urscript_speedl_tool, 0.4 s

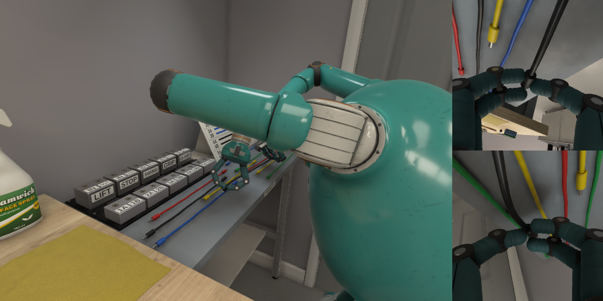R 207 367 974, 21 86 47, -62 -26 74, 1, tips 0 -10 129, 12 11 131, -12 6 130. L 8 360 677, -27 86 -42, 96 25 -12, 3, tips 0 11 129, 12 -10 130, -12 -8 129. Base. Camera 1262, 1 33 94, 100 -3 0

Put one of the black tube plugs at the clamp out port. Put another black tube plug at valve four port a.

speedl(in_tool([0.012, 0.010, -0.012, 0.03, 0.08, 0.13]), a=5) # right
rq_move(255) # right
set_thumb([0.000, 0.000, 0.000]) # right
set_index([0.000, 0.000, 0.000]) # right
set_middle([0.000, 0.000, 0.000]) # right
speedl(in_tool([0.026, -0.028, -0.021, -0.04, 0.15, -0.02]), a=5) # left
rq_move(255) # left
set_thumb([0.000, 0.000, 0.000]) # left
set_index([0.000, 0.000, 0.000]) # left
set_middle([0.000, 0.000, 0.000]) # left
set_base([0.000, 0.000, 0.000])
